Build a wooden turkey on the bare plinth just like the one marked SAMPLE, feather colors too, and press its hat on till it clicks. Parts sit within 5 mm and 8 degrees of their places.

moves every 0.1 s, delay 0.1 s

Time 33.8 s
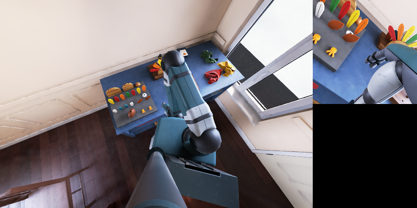C568 R519720320499600500463500593096t515488623i521606624m504606625e517590334 E513569

hold
E509497
E532490
E565479
E598468
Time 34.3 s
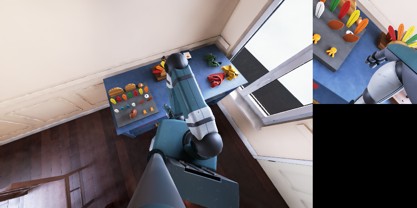C566 R528720317499600500473500596096t515488623i521606624m504606625e528590331 E519567

E623459
E637455
E636456
E622460
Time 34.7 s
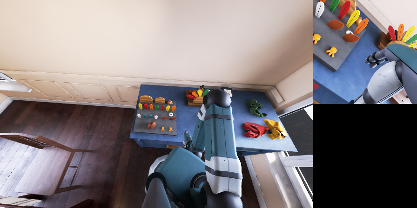C556 R565723288499600500528500596096t515488623i521606624m504606625e573593300 E550556

E595469
E559481
hold
hold
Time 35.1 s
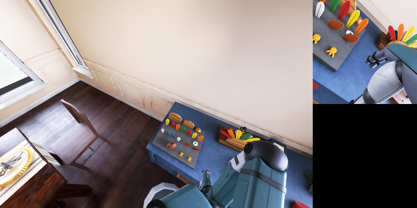C550 R579725262500600500557500582096t515488623i521606624m504606625e590595271 E569550

hold
hold
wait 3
B500500495
B501500487
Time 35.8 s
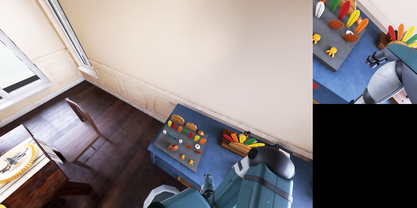C550 R579725261500600500558500581096t515488623i521606624m504606625e590595270 E570550

B502500476
B503500466
R501500500 B503500456
B504500447
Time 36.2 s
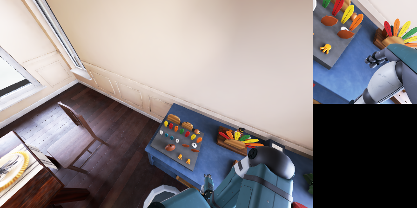C550 R579725261500600500558500581096t515488623i521606624m504606625e592595269 E570550

R500500499 B505500440
B505500434
B505500428
B506500423
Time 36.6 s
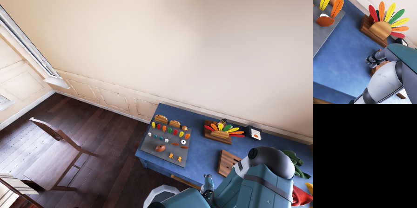C550 R579725261500600500558500581096t515488623i521606624m504606625e593595268 E570550

B506500421
R501500500 B506500419
B506499419
B506500420
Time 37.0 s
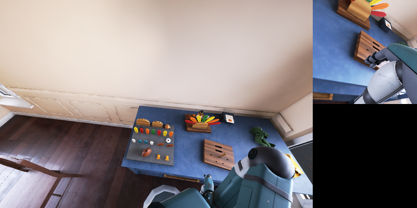C550 R579725261500600500558500581096t515488623i521606624m504606625e593595268 E570550

B506500424
B506500428
B506500433
B505500439
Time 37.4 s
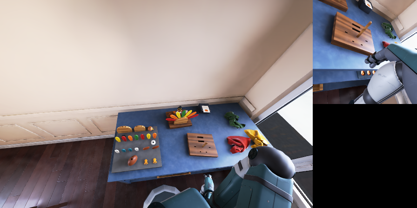C550 R579725261500600500558500581096t515488623i521606624m504606625e592595269 E570550

B504500447
B503500455
B503500465
B502500475
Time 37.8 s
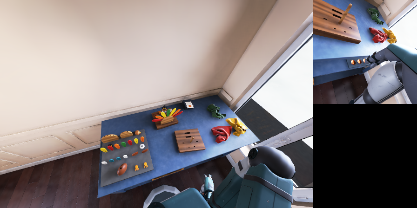C550 R579725261500600500558500581096t515488623i521606624m504606625e591595270 E570550

R500500500 B501500485
R499500500
B496500500
B489500501
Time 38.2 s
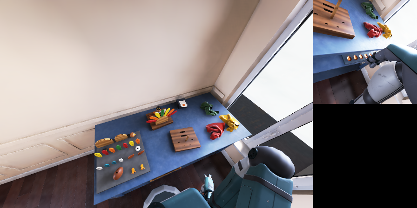C550 R579725261500600500558500581096t515488623i521606624m504606625e590595270 E570550

B481500501
B474500502
B468500502
B462500502
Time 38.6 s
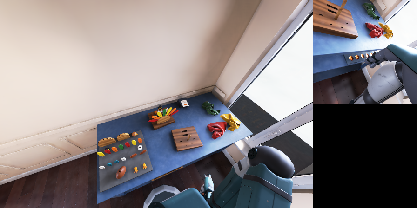C550 R579725261499600500558500581096t515488623i521606624m504606625e588595270 E570550

B455500501
B450500501
B445500501
B440500501
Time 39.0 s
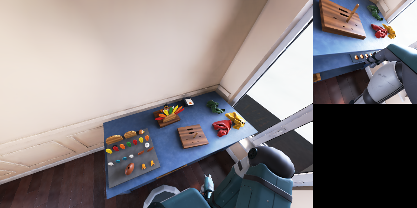C550 R579725261500600500558500581096t515488623i521606624m504606625e587595269 E570550

B436500501
B433500501
B431500501
B429500500
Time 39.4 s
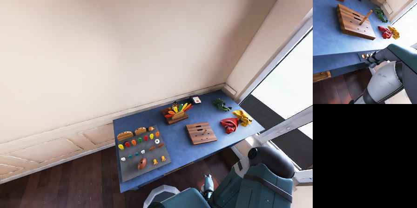C550 R579725261500600500558500581096t515488623i521606624m504606625e590595270 E570550

B427500500
B427500500
B428500501
B428500501
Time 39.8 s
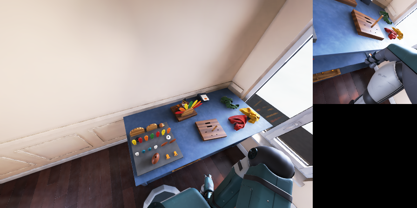C550 R579725261500600500558500581096t515488623i521606624m504606625e587595269 E570550

B430500500
B432500500
B436500501
B439500501
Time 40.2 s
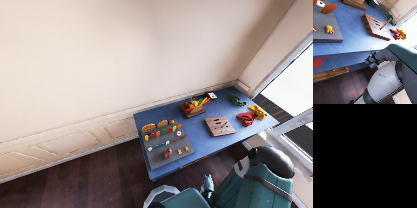C550 R579725261500600500558500581096t515488623i521606624m504606625e587595269 E570550

B444500500
B448500500
B453500500
B459500500
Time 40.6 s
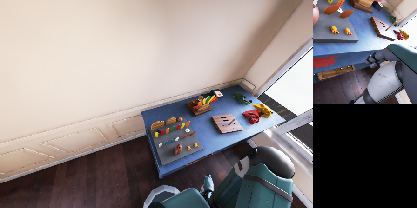C550 R579725261500600500558500581096t515488623i521606624m504606625e591595270 E570550

B466500500
B473500501
B479500501
B486500500
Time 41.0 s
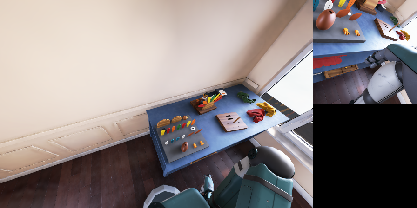C550 R579725261500600500558500581096t515488623i521606624m504606625e590595270 E570550

B493500499
hold
hold
hold
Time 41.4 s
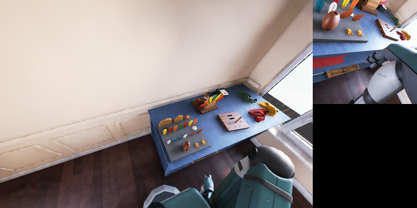C550 R579725261500600500558500581096t515488623i521606624m504606625e590595270 E570550

hold
hold
Rm500497500
Ri498500500m500480498
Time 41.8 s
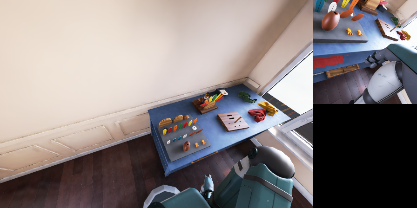C550 R579725261500600500558500581096t515488623i521606624m504606625e590595270 E570550

Ri496500500m500453483
Ri495500500m502444459
Rm502460454
Ri498500500m502484466
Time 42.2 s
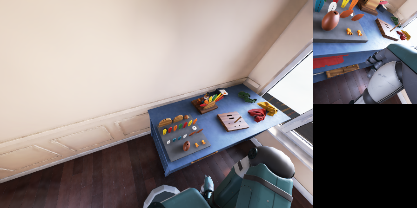C550 R579725261500600500558500581075t515488623i517605624m505551598e590595270 E570550

hold
hold
R509503519499497499500t500502501i499498501
R518504539499493498500t500512501i499489501
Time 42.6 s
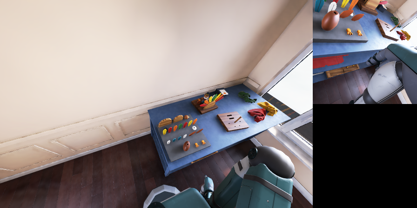C550 R579725262500600500558500582072t515488623i516605624m506544574e589593270 E570550

R522501554499491497500i500489501
R524496561498490497500t500512501i500486496
R523488564498490496500t500507499i500488489
R521480564499490496500t500504498i500487485
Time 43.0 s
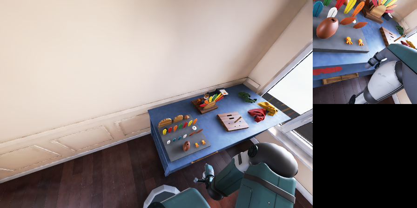C550 R590725286505600498546500589050t515501625i515589623m506544574e583583270 E570550

R518474563499491497500t500506493i500496492
R515470562499491497500t500510486i500497494
R511465559499491497500t501510491i500499500
R509461555499491497500t500509501i501491496m500500498
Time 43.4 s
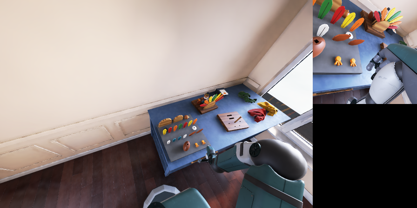C550 R597713313510599497533500594036t516511616i515580611m506544574e576574268 E570550

R506456551499491496500t499499501i500500499m500499500
R504454547500492497500t499500495i500502500
R501457542500493497500t500498493i500504500m500500501
R499464534500494498500t500500493
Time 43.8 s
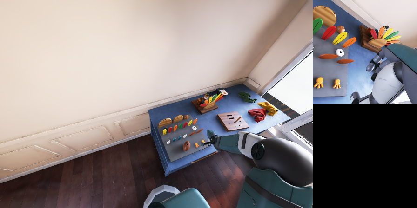C550 R600695334515599497521500598031t515514613i516579610m506543574e570566266 E570550

R499479519500497499500t500500497
R499492506t500500498
hold
hold
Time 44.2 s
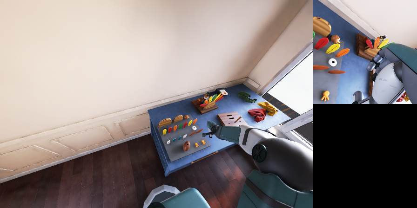C550 R600687341517598497517500598032t516514609i516579609m506544574e569564265 E570550

hold
hold
R500502500
R500505500e500505500
R500509500e500510500
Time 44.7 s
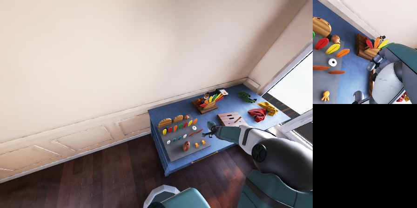C550 R600688341517599497517500598032t516514608i516579609m506544574e569565265 E570550

R500514500e500514499
R500518500e500518500
R500522499e501522501
R500526500e501524502
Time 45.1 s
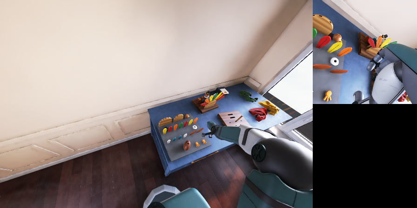C550 R600688341517599497517500598032t516514608i516579609m506544574e569566265 E570550

R501526500e501524502
R501522500e500521500
R500519499e500520499
R499520499e500520499
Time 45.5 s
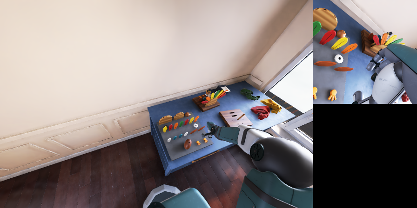C550 R600689341517598497517500598032t516514608i516579609m506544574e569566266 E570550

R500521500e500521500
R500520500e500521500
R500520500e500521500
R500520500e500520500
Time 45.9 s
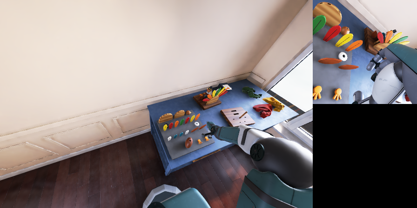C550 R600689341517599497517500598032t516514608i516579609m506544574e569566265 E570550

R500519500e500520500
R500520500e500520500
R500520500e500520500
R500520500e500520500
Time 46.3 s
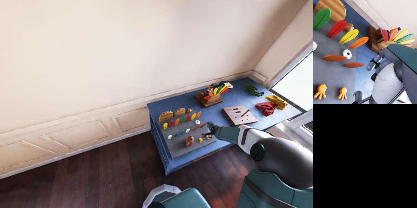C550 R600689341517599497517500598032t516514608i516579609m506544574e569566266 E570550

R500520500e500520500
R500519499e500519499
R500520499e500520500
R500520500e500520500
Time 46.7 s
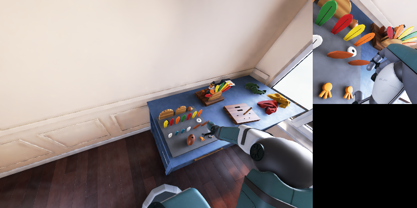C550 R600689341517599497517500598032t516514608i516579609m506544574e569566266 E570550

R500519500e500520500
R500519500e500520500
R500519500e500520500
R500519500e500520500
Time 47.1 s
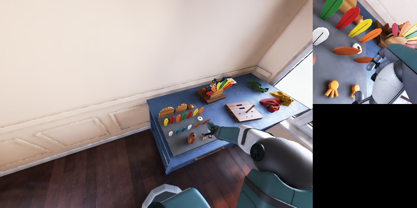C550 R600689341517599497517500598032t516514608i516579609m506544574e569566266 E570550

R500516500e499518498
R500512500e499515497
R500507499e499509498
R500503499
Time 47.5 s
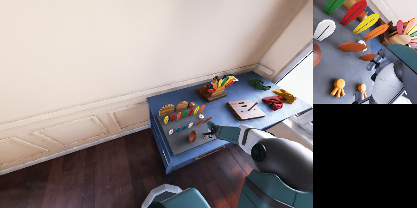C550 R600687341517599497517500598032t516514608i516579609m506544574e569564265 E570550

hold
hold
hold
R500508500
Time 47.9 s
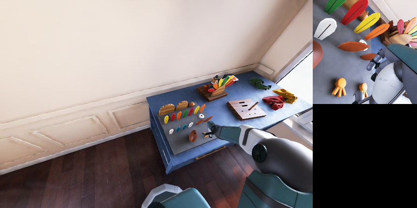C550 R600687341517599497517500598032t516514608i516579609m506544574e569564265 E570550

R499516499
R498521499
R498521499500501501500
R499514499
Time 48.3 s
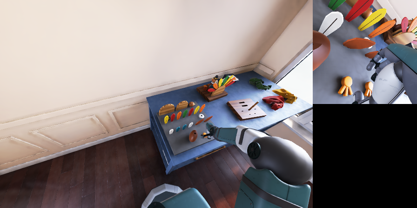C550 R599695341516599497518500598032t516514608i516579609m506544574e570569268 E570550

hold
hold
hold
R501514499500499499500
R502527499
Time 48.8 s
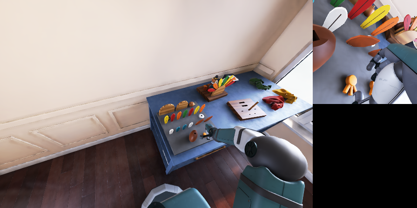C550 R599696341516599497518500598032t516514608i516579609m506544574e571571270 E570550

R502529499500499499500
R500523499
R500512499
R500504500
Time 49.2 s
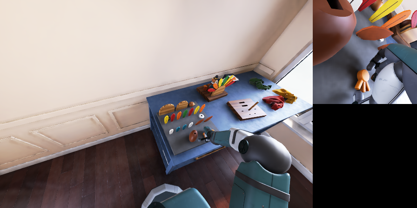C550 R600707340518598497517500599032t516514608i516579609m506544574e573578273 E570550

hold
Ri499501501
hold
Rt501504498i501496499
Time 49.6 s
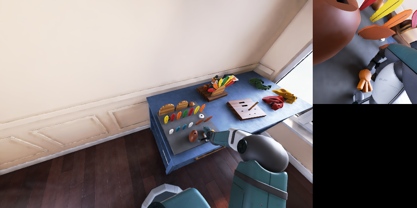C550 R600707341518598498517499599032t515514608i516578609m506544574e573578273 E570550

Rt501505498
hold
Rt501505499i501495500
Ri500495500
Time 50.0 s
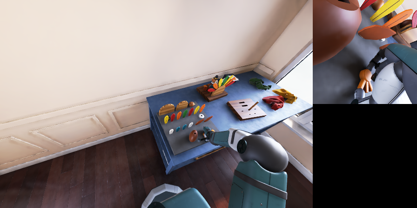C550 R600708341518598497517500599025t516519606i517574607m506544574e573579273 E570550

Ri500498500
Rt499500500m500500499
R500500499t500503500i501496499m500500497
R500496499t500506499i501493498
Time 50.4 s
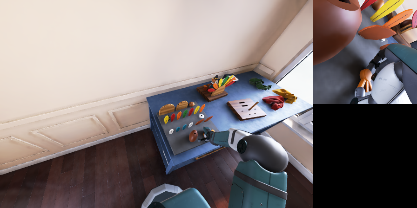C550 R600708340518598497517500599024t516520606i517573607m506544574e573578273 E570550

R501491500m500500497
R501487501t501508498i501492498m500500497
R502485501t501505499i501495499m500500497
R507479503500501500500t500503499i500497499m500500497
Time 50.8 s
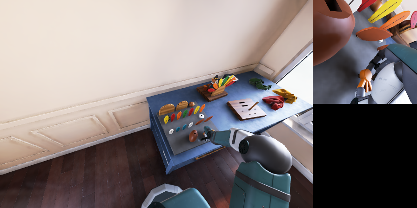C550 R600704341517598497517500599022t517521606i517572607m506544570e572575271 E570550

R514473505500502500500m500500497
R524469510500503500500m500500497
R533469515500504500500
R539472518500505500500
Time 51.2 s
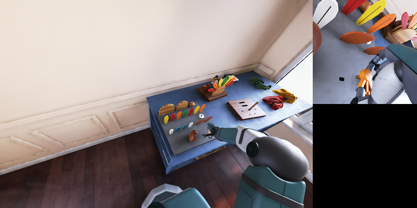C550 R608692344518598496520500598022t517521606i517573607m506544566e574570267 E570550

R541475519500505500500
R541477519500504499500
R542478520500504499500t500504499i501495499m500501499
R542478519500504499500m500501498
